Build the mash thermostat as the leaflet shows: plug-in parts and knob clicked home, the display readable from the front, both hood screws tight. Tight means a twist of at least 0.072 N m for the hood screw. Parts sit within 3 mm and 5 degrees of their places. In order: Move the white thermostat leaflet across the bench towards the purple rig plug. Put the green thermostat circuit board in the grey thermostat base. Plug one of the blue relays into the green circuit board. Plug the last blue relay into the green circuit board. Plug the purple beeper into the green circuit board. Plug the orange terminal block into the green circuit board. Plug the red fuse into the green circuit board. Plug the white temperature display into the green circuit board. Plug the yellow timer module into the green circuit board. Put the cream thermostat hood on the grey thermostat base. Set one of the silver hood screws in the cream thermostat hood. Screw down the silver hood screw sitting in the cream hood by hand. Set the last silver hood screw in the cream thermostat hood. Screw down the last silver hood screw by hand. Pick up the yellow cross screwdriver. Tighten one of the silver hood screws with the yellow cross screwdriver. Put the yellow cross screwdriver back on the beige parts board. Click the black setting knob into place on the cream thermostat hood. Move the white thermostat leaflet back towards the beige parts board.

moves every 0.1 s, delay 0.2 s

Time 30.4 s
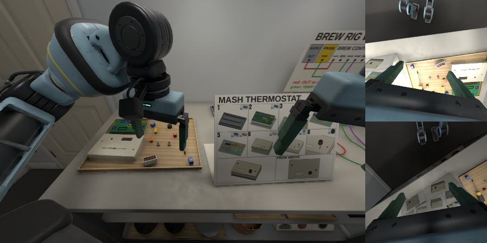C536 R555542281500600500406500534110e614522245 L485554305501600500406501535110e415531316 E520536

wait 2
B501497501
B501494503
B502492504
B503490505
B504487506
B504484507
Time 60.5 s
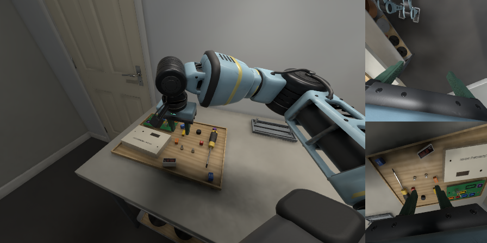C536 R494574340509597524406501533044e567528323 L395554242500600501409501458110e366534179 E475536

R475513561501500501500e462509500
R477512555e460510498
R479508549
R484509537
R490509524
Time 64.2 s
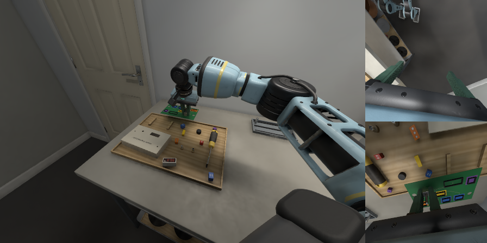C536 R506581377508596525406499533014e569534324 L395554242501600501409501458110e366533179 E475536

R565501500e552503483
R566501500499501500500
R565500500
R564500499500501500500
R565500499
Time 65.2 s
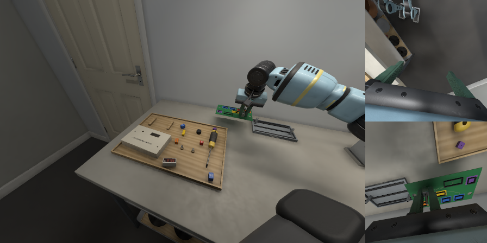C536 R580582377508597525406499535014e622540300 L395554242501600501409501458110e366533179 E475536

R565500500
R564500500
R559500500500501500500
R551500500
R534502500
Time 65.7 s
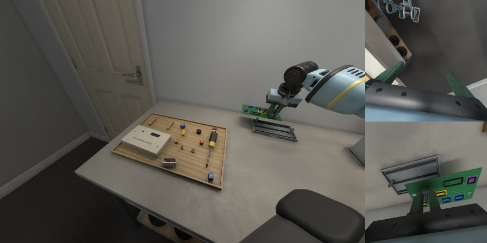C536 R614582378508597525407499536014e631542290 L395554242501600501409501458110e366533179 E475536

R519504500
R507503500
R502501500
hold
hold
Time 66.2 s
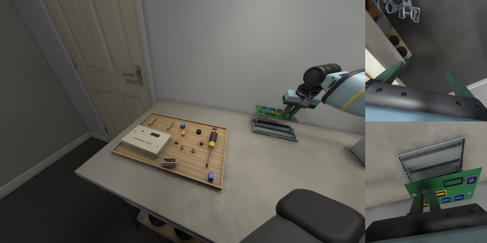C536 R628583378509597524407499537014e632543288 L395554242500600501409501458110e367533179 E475536

hold
R497504491
R495508482501499500500
R494511475501498500500
R494513474500498500500
R496514481
R498513491
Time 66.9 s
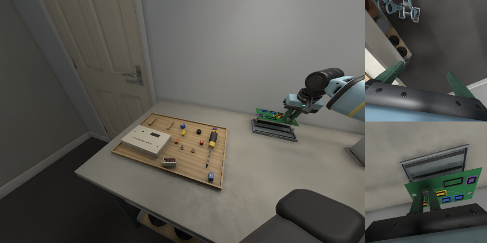C536 R626587370509596526407499536014e637544279 L395554242500600501409501458110e366533179 E475536

R499512497
R499510499
R500508500
R500510500
R500510500
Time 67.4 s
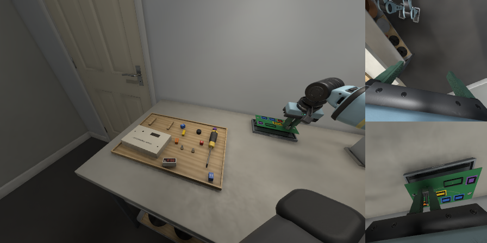C536 R625592366510596526406500535014e639545277 L395554242501600501409501458110e367533179 E475536

hold
R500510500
hold
R500509500
R500505500
R500501500
R500497500
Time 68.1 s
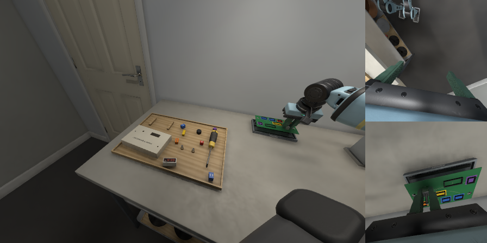C536 R625592366510596526406501535014e639545277 L395554242501600501409501458110e367533179 E475536

R500494500
hold
R499497500500499500500
hold
hold
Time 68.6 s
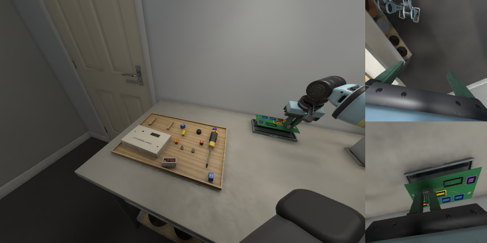C536 R625590366509596525406499535014e639545277 L395554242500600501409501458110e367533179 E475536

hold
hold
hold
R501499500
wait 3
R500502499500501501500
R500505499
R500507499501500501500
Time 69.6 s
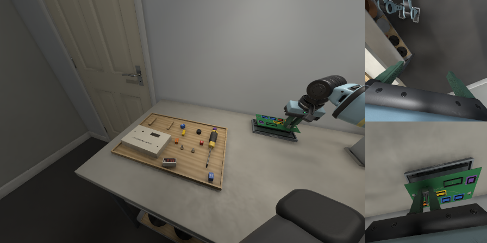C536 R625590366508596525406499534014e639545277 L395554242500600501409501458110e367533179 E475536

R499507500
R500506500
R500508500
R500509500
hold
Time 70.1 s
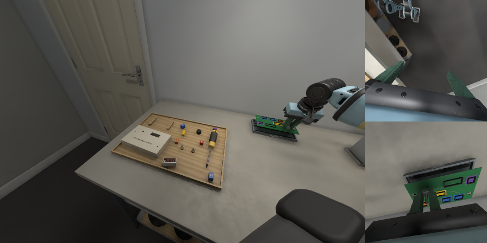C536 R625592366509596527406499535014e639545276 L395554242501600501409501458110e367533180 E475536

hold
R500505500
R500502500
R499501500
R499500500
R499500500499500501500
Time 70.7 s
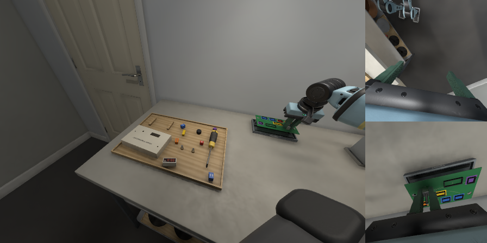C536 R625592366508596526406499535014e639545276 L395554242501600501409501458110e367533179 E475536

hold
hold
hold
R499502500
R499504500
R500505500
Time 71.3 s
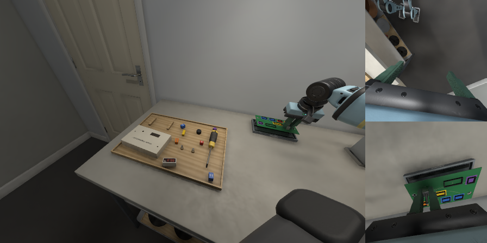C536 R625592366507597525406498535014e639545276 L395554242500600501409501458110e366533179 E475536

R500505500
hold
hold
hold
R500505500
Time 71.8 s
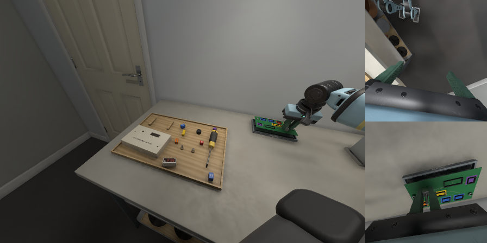C536 R624594366507597525406498535014e639545276 L395554242500600501409501458110e366533179 E475536

R500511500
R500512500
R500510500
R500508500
R500506500
